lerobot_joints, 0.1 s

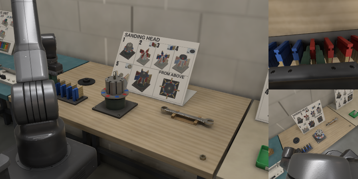R joints -48 52 78 0 49 50, 478 365 41, -1 0 -100, 5 100 0, 11. Torso joints 477. Base. Camera -416 -582 603, 79 44 -42, 49 -87 1
{"j1.pos": -47.7, "j2.pos": 52.4, "j3.pos": 78.3, "j4.pos": 0.3, "j5.pos": 49.4, "j6.pos": 50.3, "grip.pos": 10, "t1.pos": 476.9, "forward.pos": 0.0, "left.pos": 0.0, "turn_left.pos": 0.0}

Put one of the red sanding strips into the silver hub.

{"j1.pos": -47.8, "j2.pos": 51.9, "j3.pos": 78.3, "j4.pos": 0.3, "j5.pos": 49.9, "j6.pos": 50.3, "grip.pos": 0, "t1.pos": 477.0, "forward.pos": -0.1, "left.pos": 0.1, "turn_left.pos": 0.0}
